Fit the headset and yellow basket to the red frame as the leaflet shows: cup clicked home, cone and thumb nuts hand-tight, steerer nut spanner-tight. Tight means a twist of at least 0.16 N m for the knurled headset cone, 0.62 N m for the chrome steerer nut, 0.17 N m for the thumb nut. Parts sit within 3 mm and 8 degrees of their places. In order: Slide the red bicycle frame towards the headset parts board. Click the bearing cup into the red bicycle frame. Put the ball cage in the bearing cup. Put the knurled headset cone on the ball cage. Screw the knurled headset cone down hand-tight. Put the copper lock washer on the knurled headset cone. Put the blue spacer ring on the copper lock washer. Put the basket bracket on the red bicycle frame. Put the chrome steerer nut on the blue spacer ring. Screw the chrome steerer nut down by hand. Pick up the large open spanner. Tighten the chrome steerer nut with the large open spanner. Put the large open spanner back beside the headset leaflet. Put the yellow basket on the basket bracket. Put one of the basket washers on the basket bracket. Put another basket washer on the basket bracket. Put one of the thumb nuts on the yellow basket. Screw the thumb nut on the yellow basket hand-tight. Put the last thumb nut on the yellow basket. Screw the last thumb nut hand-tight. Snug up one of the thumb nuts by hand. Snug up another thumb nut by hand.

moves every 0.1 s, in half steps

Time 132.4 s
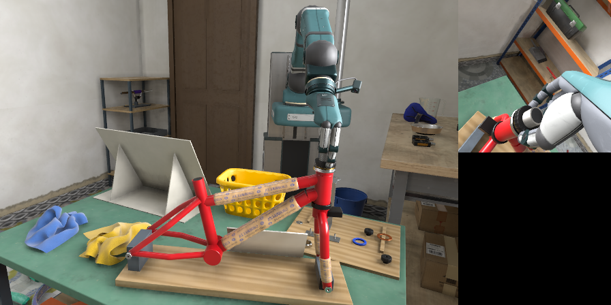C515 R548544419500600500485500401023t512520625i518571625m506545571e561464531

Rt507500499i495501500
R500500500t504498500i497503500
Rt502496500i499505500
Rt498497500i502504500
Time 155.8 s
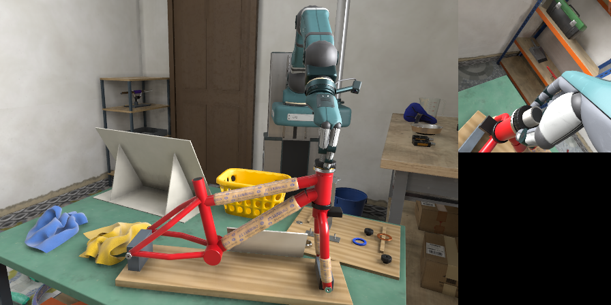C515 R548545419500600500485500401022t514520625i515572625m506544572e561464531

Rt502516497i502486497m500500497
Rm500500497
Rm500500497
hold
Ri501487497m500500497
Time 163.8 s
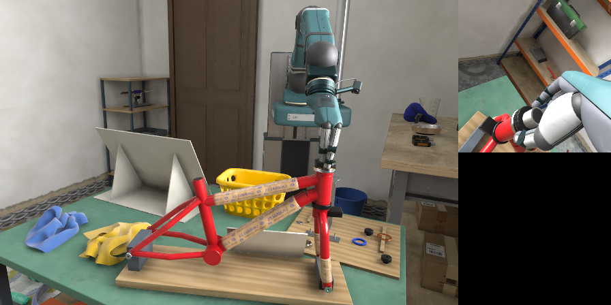C515 R548545419500600500485500401029t516516625i514576626m506544570e561464531

Rm500500501
Ri501501500m500500504
hold
Rt500495500i501506500
Ri500505500m500500501
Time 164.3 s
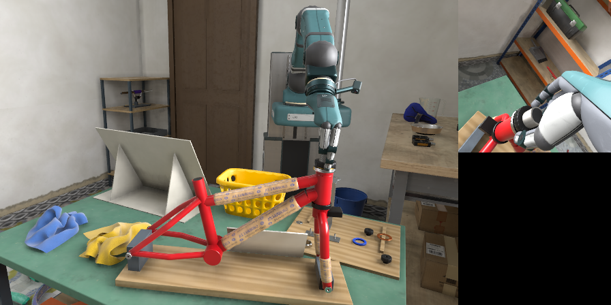C515 R548545419500600500485500401030t515516625i515578626m506544574e561464531

hold
hold
R500494502i500501500
R500474502
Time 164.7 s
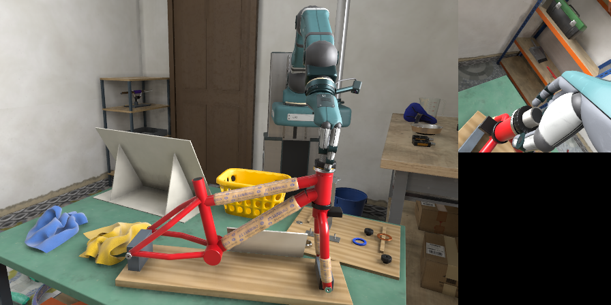C515 R548544419500600500485500401036t515511625i515582626m506544574e561464531

R505452505500498500500
R525436519500496500500
R547438537500494500500
R569462555500490500500
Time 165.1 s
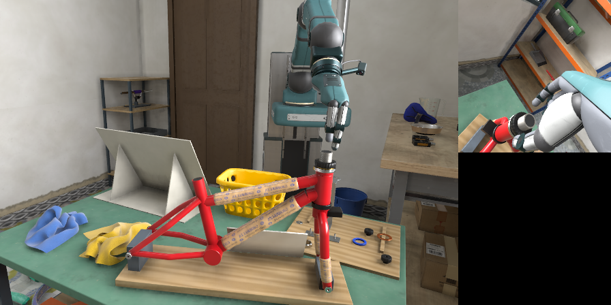C515 R553533423500600500487500401037t515511625i515582626m506544574e563456537

R583490562500488500500
R587508565502486500500
R588512567502486500500
R588512569502484500500
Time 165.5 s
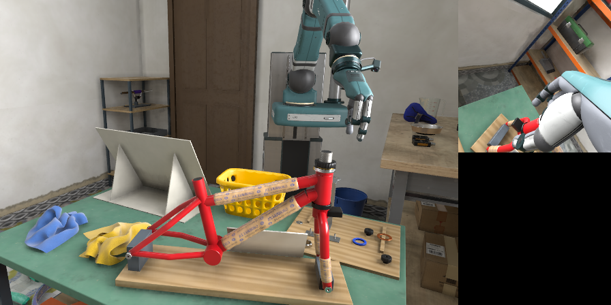C515 R570533437500600500497500400037t515511625i515582626m506544574e570445547

R590512567502484500500
R590512567502484500500
R590516567500484500500
R587522565500484500500
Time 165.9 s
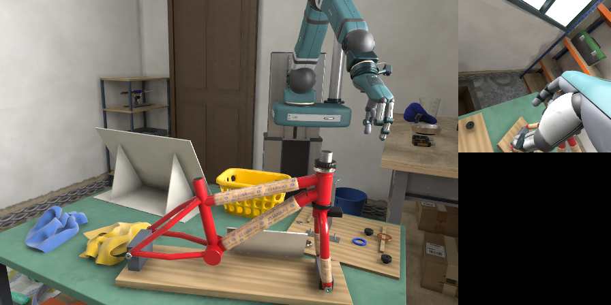C515 R588536451500600499509499400037t515511625i515582626m506544574e576439556

R585534564502484500500
R580550559502484500500
R572564552500484500500
R560580545500488500500
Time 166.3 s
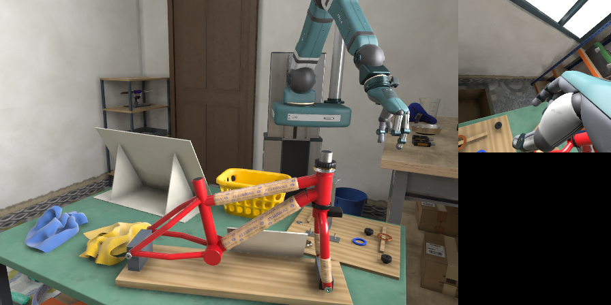C515 R604545463499600500521500402037t515511625i515582626m506544574e581438558

R548592535502490500500
R534602524502494500500
R521608514500496500500
R512608508
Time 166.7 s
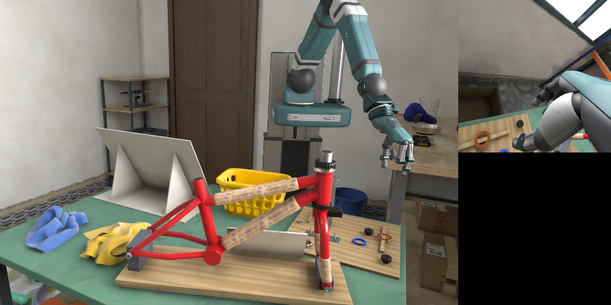C515 R611566468500600500526500403037t515511625i515582626m506544574e586445549

R505608503
R500610502
R500610500
R500606500
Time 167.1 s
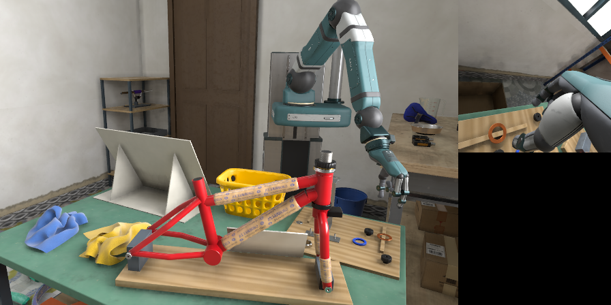C515 R611589469500600501526501403037t515511625i515582626m506544574e589459536

R500598500
R498578500
R498554500
R500526500
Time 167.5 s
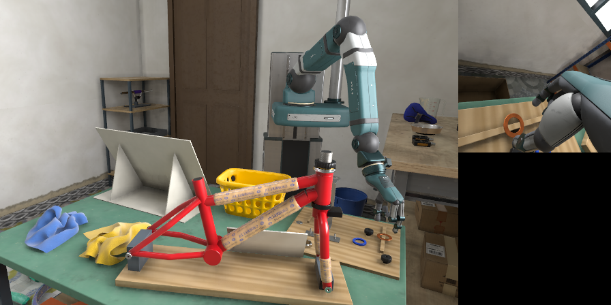C515 R611606469500600500526500403037t515511625i515582626m506544574e592472528

R500508502
hold
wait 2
R500500500500500500500t500497500i500504501
Rt500490500i500512500
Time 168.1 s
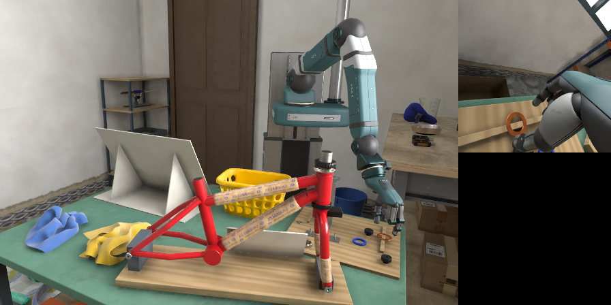C515 R611607469500600500526500403038t515511625i515583626m506544574e592473528

Rt500482499i500518499
Rt500480498i500516498
Rt500485498i500512498
hold
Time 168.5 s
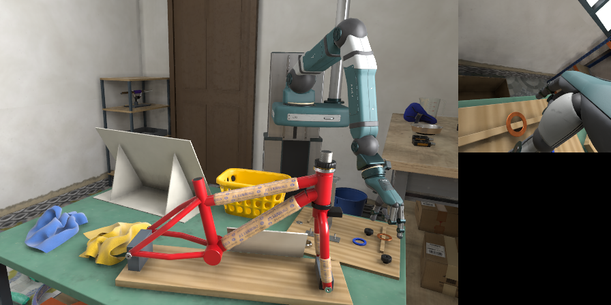C515 R611607469500600500526500403068t515490624i515603624m506544574e592473528

Ri500503499
hold
Rt500507502i500494502
Rt500512502i500487501
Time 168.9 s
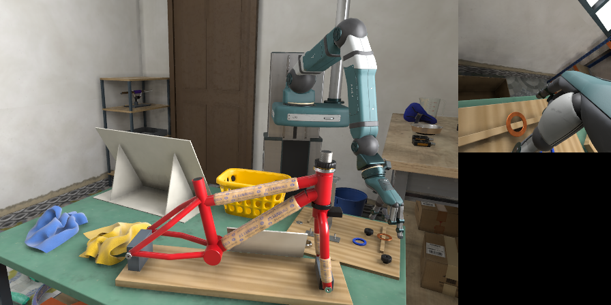C515 R611607469500600500526500403069t515489623i515602625m506544574e592473528

Rt500512501
Rt500511498i500491497
Rt500509494i500492489
Rt500510488i501489482
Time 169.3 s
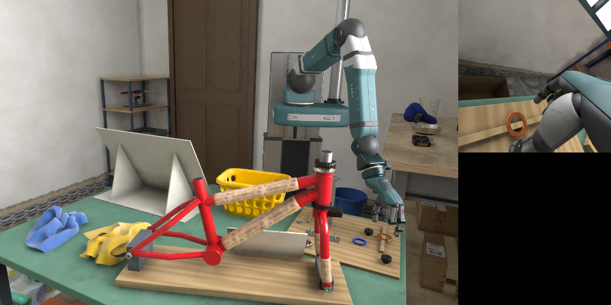C515 R611607469500600500526500403046t515504623i515587623m506544574e592473528

Rt501512484i501491485
Rt501508494i500499499
Rt500506497i500496498m500500498
Rt499500499i500499499m500499500
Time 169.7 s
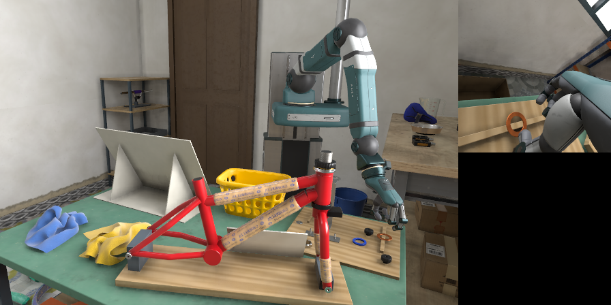C515 R611607469500600500526500403031t516515612i516579612m506544574e592473528

Rt499502498i500496496m500500499
Rt500504498i501496498m500500497
Rt500506498i501495498m500500497
Rt501499497i500503499m500500502
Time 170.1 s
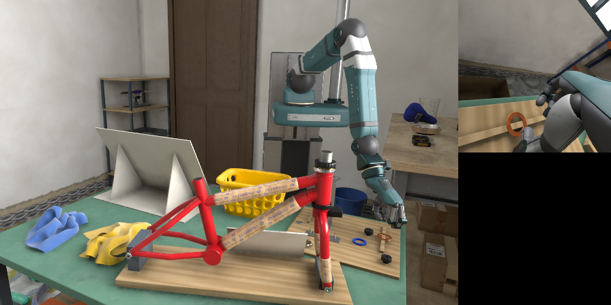C515 R611607469500600500526500403023t516520609i517573607m506544571e592473528

R500502500m500500503
R500514500
R500528500
R500540500
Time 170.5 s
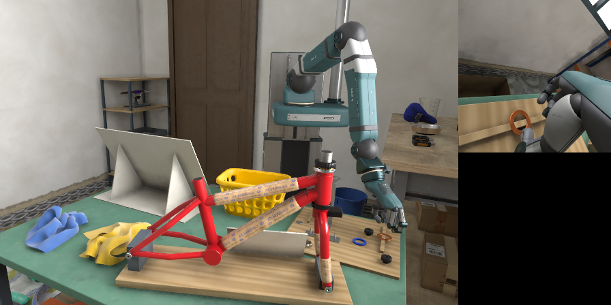C515 R611611469500600500526500403030t516516607i516578607m506544574e592475527

R502544500
R500538502
R500528500
R500514500
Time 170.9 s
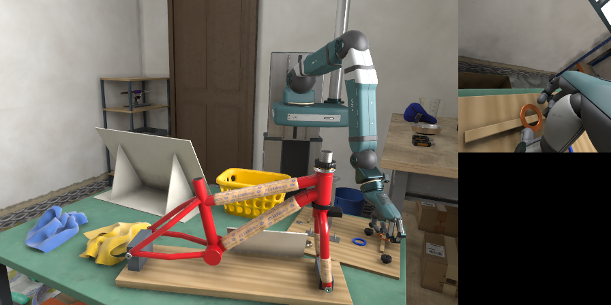C515 R612618469500600500526500403030t516516607i516578607m506544574e593482524

hold
hold
Rt500505499i500495500
hold
hold
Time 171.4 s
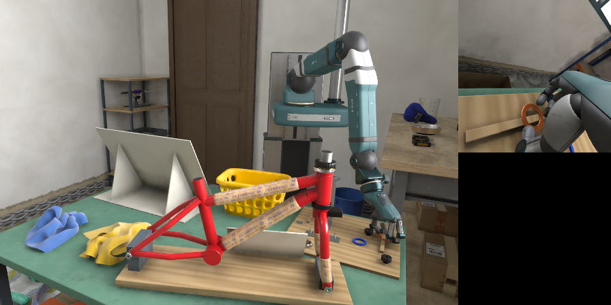C515 R612618469500600500526500403024t516520606i516574607m506544574e593483524

Rt500503500i500495500
hold
Rt500502500i500495500
Rt500498500i500499500
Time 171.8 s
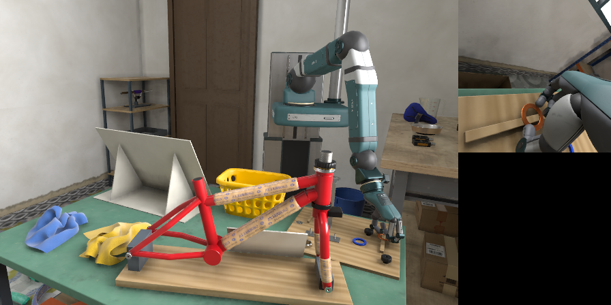C515 R612618469500600500526500403021t516521606i517571608m506544574e593482524

Rt500500499i500498499m500500499
Rt500502500i500497499m500500497
Rt500503499i500496499
Rt501504499i501496499m500500497
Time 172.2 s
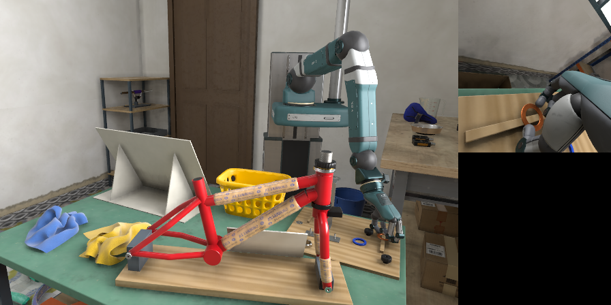C515 R612618469500600500526500403021t517521606i517570607m506544571e593482524

Rt500505499i501494499m500500497
Ri501493498m500500497
R500496500t500505499m500500497
R500480500
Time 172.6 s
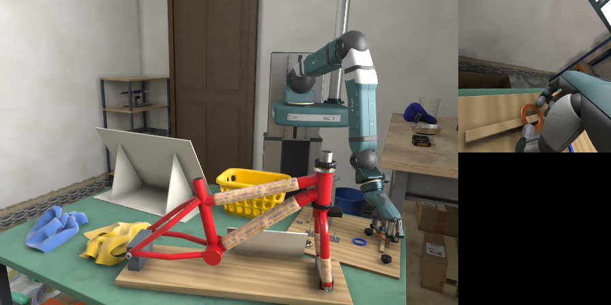C515 R612618469500600500526500403020t517522607i517570608m506544568e593482524

R500458500t500506498i501493497m500500497
R498430500
R500408500
R500396500m500500497
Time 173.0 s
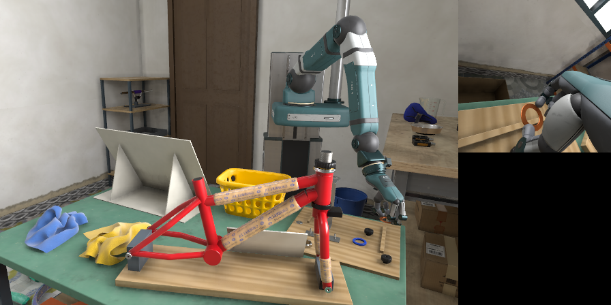C515 R612602469500600500526500403020t517522607i517570608m506544565e592471529

R500392500
R493390495
R486392491500502500500m500501499
R475398481500506500500
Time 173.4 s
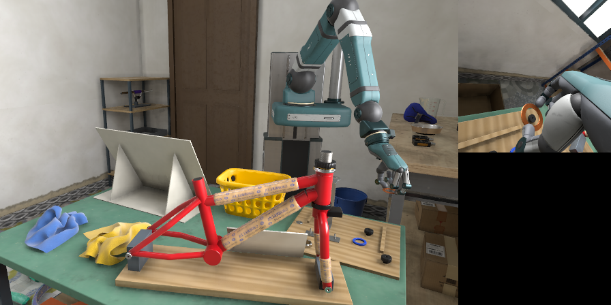C515 R610579468500600499525499403021t517522607i517570608m506544563e588454540

R463402471502510500500
R451410461502512500500
R439422454500514500500
R429436445500514500500
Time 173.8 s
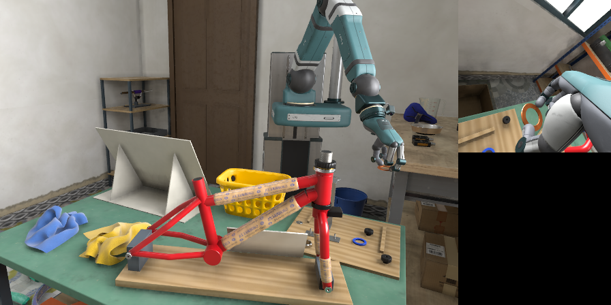C515 R599561459500600500516500401021t517522607i517570608m506545563e582446547

R422444441500516500500
R418450440500516500500
R416452440500516500500
R418454440500514500500
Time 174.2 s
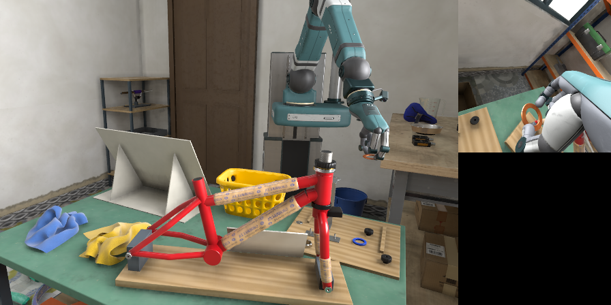C515 R583551447500600500504500400021t517522607i517570608m506545563e575445546

R418452440500514500500
R416452440500514500500
R416452440498514500500
R418454440498512500500
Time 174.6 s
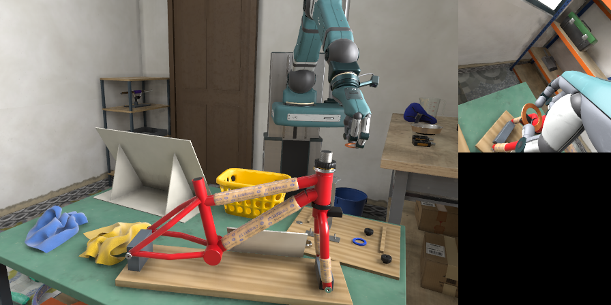C515 R566541434500600500494500400021t517522607i517570608m506545563e569449543

R418454440500512500500
R418454442500512500500
R423456445498510500500
R440466457498508500500
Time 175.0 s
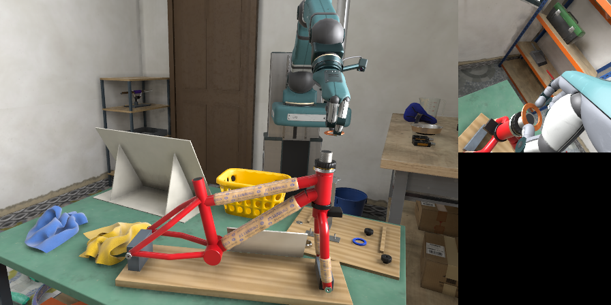C515 R550531422500600500486500401021t517522607i517570608m506545563e563456537

R459476472
R479488486498502500500
R491496496
hold
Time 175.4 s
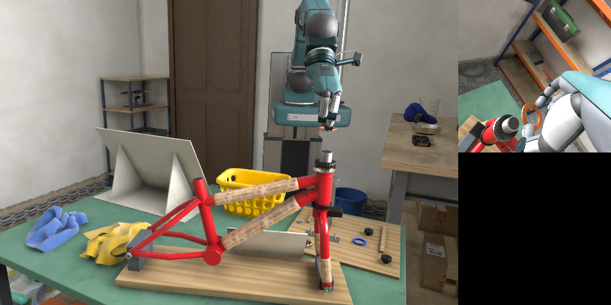C515 R546529419500600500484500401021t517522607i517570608m506545563e561459534

hold
R504524499
R506546499
R504554499t498506498
